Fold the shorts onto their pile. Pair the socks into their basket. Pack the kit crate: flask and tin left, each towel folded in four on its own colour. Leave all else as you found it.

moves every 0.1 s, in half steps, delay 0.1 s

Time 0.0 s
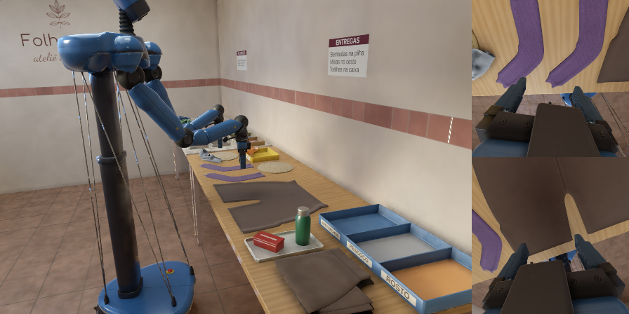C516 R503638680501600499506499400094e434588639 L467635780500600501504501400094e405601737

hold
B502504495
B506514482
B511527466
R504502506 B516538452
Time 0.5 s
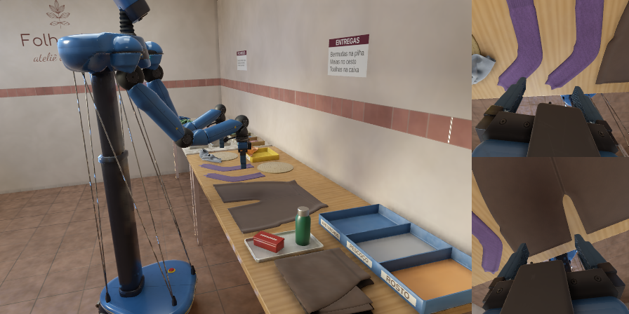C516 R504637678501600499502499400094e434588640 L472634780500600501500501400094e408601738

B521546442
B523551436
L504502502 B523551435
B521547440
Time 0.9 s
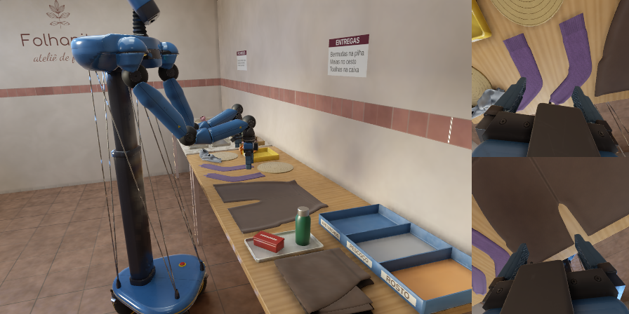C516 R514638675501600499484499401094e437588648 L501635781500600501482501402094e428601749

B518539449
B513529462
B507516478
hold
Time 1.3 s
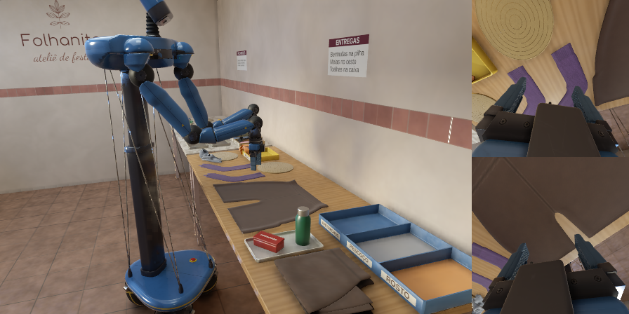C516 R521638670500600498470499405094e441588655 L523635776500600501468501405094e448601756

hold
hold
hold
hold
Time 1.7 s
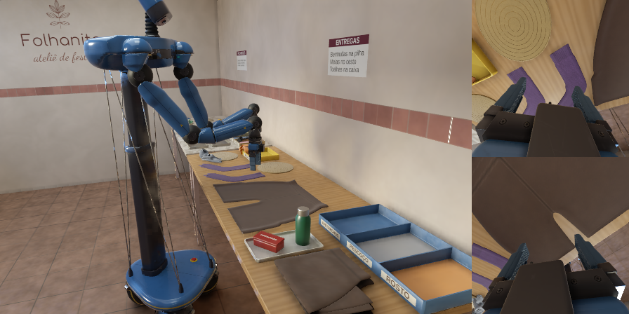C516 R520638668501600499470499405094e442588655 L522634775500600501468501405094e450601756

hold
B499502500
B494508500
B488517500
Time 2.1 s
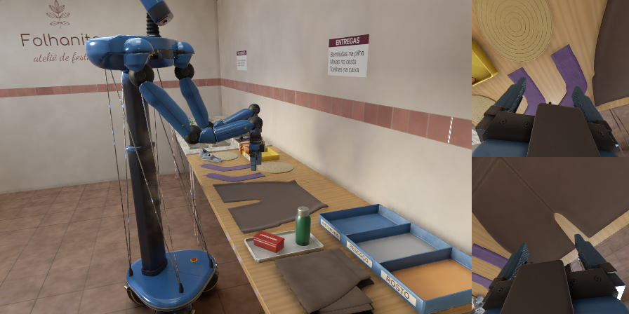C516 R521638669500600499470499405094e441588656 L523635776500600501468501405094e450601757

B483524499
B482526499
B484523500
B490515501
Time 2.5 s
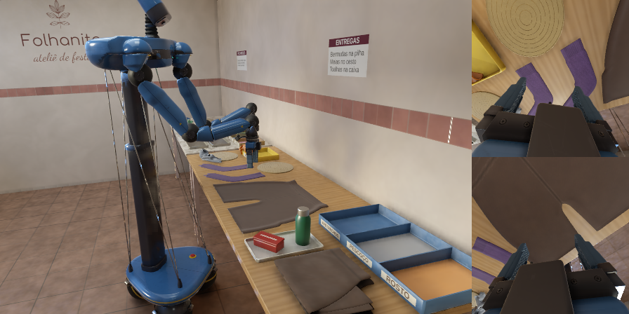C516 R516638681501600499469499405094e438588666 L519635788500600501468501405094e446601767

hold
hold
hold
hold
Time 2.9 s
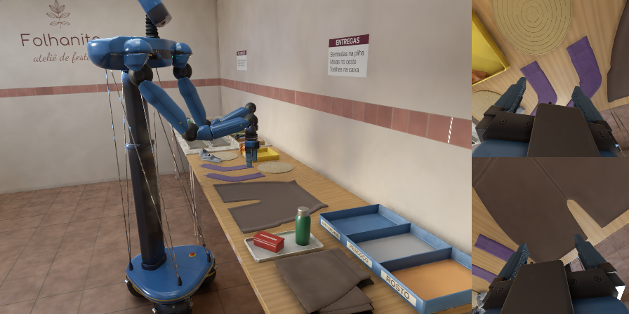C516 R516638683500600499469499405094e437588671 L518635790500600501468501405094e445601772

hold
hold
hold
hold
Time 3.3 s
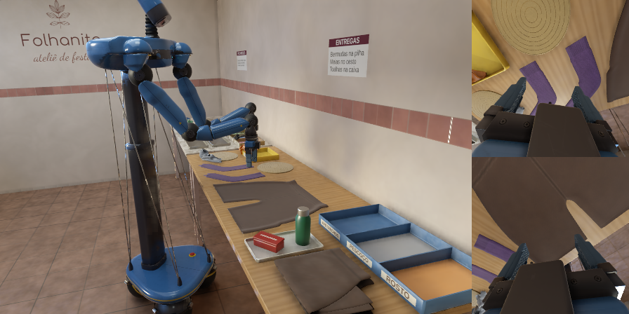C516 R516638685501600498470499405094e437588671 L518635791500600501468501405094e445601772

hold
hold
R492500503500498500497 L507498490500498498497
R483498513500496498494 L513496485500496498494
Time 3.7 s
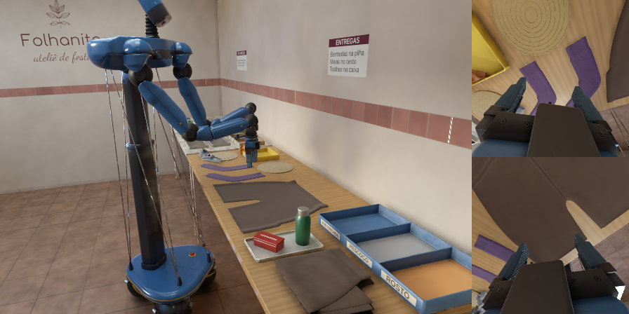C516 R516638684500600499470499405094e437588671 L518635790500600501468501405094e445601772

R479496517500494496500 L521496477498496498500
R477496517500492498492 L528498472498496496492
R477496517500490498500 L530496462500494494500
R475494516500490496497 L533496456500494494497
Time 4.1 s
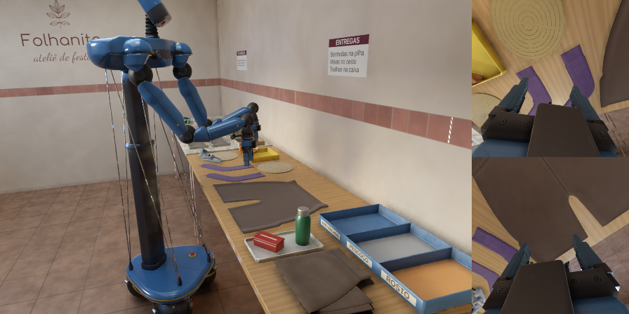C516 R511637688502600499475499403086e433591671 L523634785503600500471501404086e448600771

R471494516500490496500 L537494452498494494500
R467492518500488496497 L539492452498492494497
R465490522500486496500 L541492449498492494500
R462492524500486496497 L546492443498492494497
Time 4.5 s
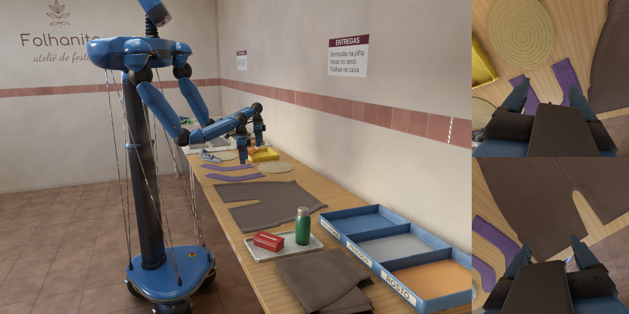C516 R504636691506600499483500401080e426594672 L532633774507600500477502403080e452598768

R460494526498488496500 L550490441499492492500
R460494526498488496500 L550490441499490492500
R460494528500486496500 L550494443499490492500
R458494527500484496495 L552496445501492492495
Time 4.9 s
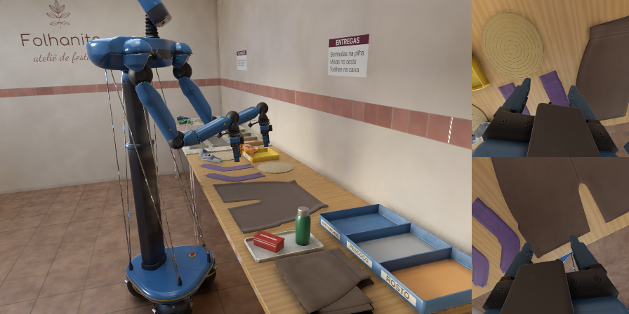C516 R496634697510600499494500400077e418598673 L543631761512599500484502401077e459595764

R458492527500484496500 L554494443501492492500
R458492527500486494497 L554492439499490492497
R458492527500486494500 L554494437499490492500
R458490529500486496497 L552496437499492492497
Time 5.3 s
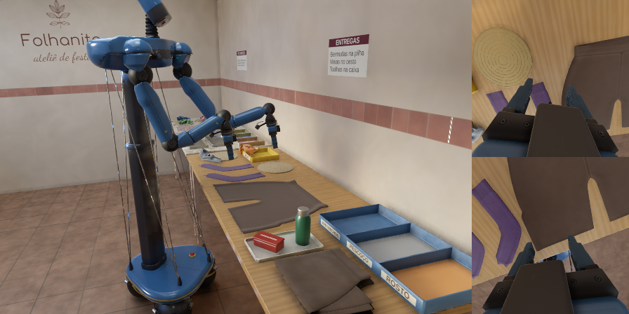C516 R485632704515599501507500400069e408601673 L557630746518598502492503400069e469589757

R460492528500486496500 L548496441499492492500
R463494522500486496497 L546494445499492492500
R465494520500488496500 L543492449498492494500
R467492522500488496500 L539494452498492494495
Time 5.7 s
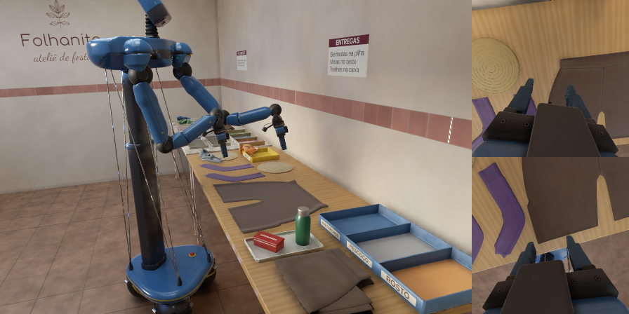C516 R478631709517598502516500401063e403603672 L566630735522597502498503400066e475584753

R469494520500488498500 L535494452498492494500
R469496518500490498495 L531494456498494494497
R473496516500492498500 L528496462500494494500
R477496515502492498497 L526498468500494496497
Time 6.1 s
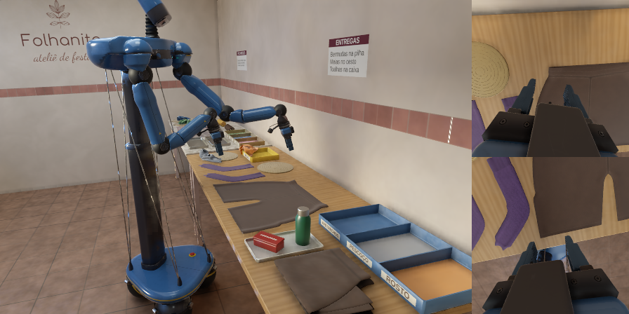C516 R471630713519598504524499403058e398604671 L574629725526596503504502400058e481577747

R481496513502494498500 L524496471498496496500
R483498511500494498500 L521496479498498496500
R490498507 L511496489
L502498498
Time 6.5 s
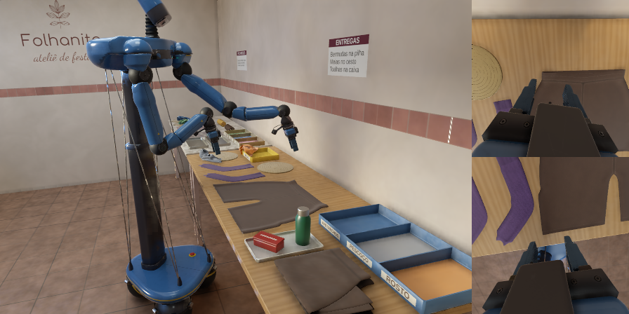C516 R467629716521598505529499404055e395604670 L579628719528596503507501400055e486570743

hold
hold
hold
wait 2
R500500502
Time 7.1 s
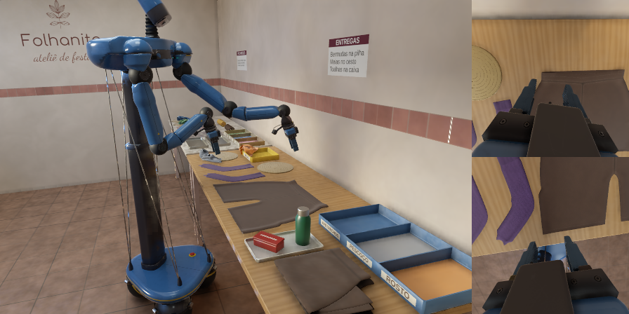C516 R467629716521598505529499404055e395604670 L579628719529596503506501400055e486570743

hold
L500498502
hold
hold
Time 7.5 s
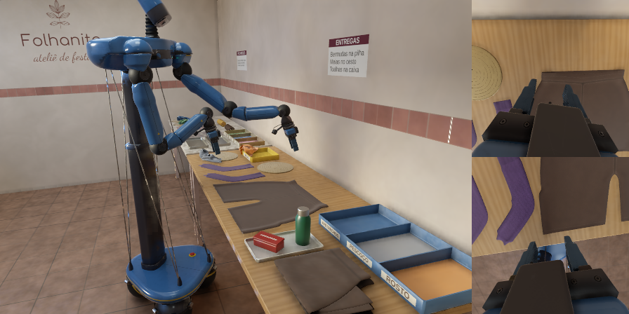C516 R467629716521598505529499404055e395604670 L579628720529596503506501400055e486570743

R498502500 L498502500
R498510500e498512500 L500512500e500512498
R500524500e500526500 L500524500e500526498
R500536500e500538500 L500534500e500536500
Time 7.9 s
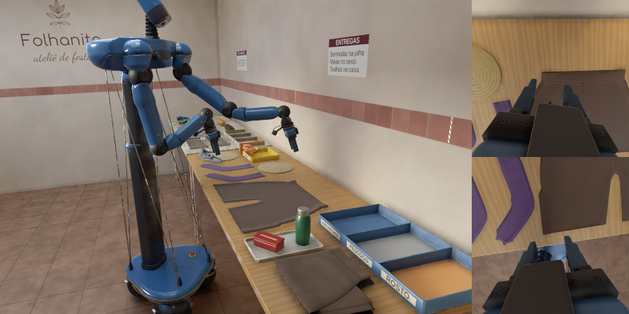C516 R466631716521598505529499404055e395605670 L579630720529596503506501400055e486571743

R500544500e498540498 L500544500e500540498
R500550500e496542498 L500552500e500540498
R500546500e498540498 L500546500e500540498
R500540500e500540500 L500538500e500540500
